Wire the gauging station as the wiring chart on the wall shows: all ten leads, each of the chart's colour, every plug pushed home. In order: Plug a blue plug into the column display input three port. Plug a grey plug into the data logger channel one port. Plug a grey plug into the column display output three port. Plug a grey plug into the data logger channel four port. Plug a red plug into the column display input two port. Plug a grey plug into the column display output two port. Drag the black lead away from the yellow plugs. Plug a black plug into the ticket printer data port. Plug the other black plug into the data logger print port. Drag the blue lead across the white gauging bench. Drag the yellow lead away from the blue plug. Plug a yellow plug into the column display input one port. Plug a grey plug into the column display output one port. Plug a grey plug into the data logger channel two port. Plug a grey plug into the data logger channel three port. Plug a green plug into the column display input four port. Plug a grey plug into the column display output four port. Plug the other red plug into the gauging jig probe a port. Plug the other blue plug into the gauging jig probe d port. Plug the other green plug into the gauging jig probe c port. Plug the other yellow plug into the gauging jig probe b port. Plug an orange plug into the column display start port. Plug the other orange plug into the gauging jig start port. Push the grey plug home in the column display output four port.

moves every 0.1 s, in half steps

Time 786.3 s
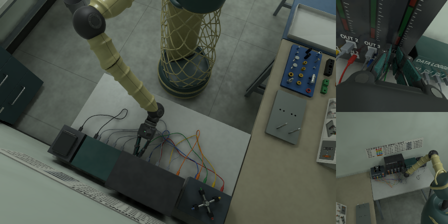C571 R467766290462535414408500540015e429656394

R500498500500500500512
R502498501500500500500
hold
R503498503
R507492512
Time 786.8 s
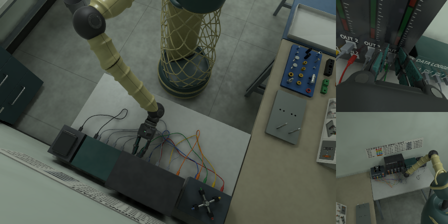C571 R467766290462535414408500540027e429656393

R509484524
R515476534
R519470541
R521460548505500497500
R523452553510500495500
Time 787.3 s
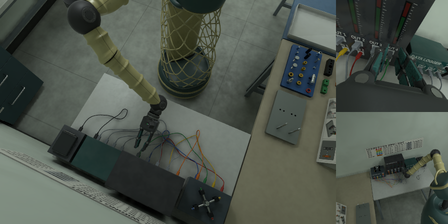C571 R471759300463536415408500540027e424652398

R526444558514500494500
R527442561514500494540
R524442558514502494540
R521444555514502494540e465474539
R522446553514500496540
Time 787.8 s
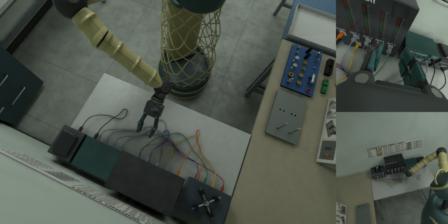C571 R477744315465549420408500540064e413645409

R522450551512500495540
R521454546512500495540
R518454543512500495533
R517458539512502495500
R518462537509502497500
